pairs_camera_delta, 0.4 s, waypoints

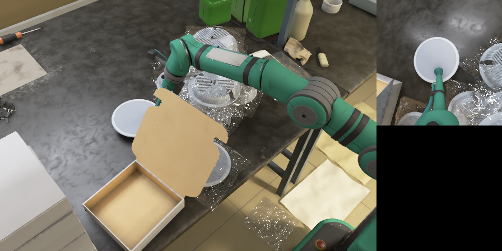R -129 -26 1202, -40 61 69, 30 -63 72, 40. Camera 938, 1 -64 -77

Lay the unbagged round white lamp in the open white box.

position x=+8 y=-2 z=-4 rotation rx=+0.6 ry=+2.0 rz=-1.7
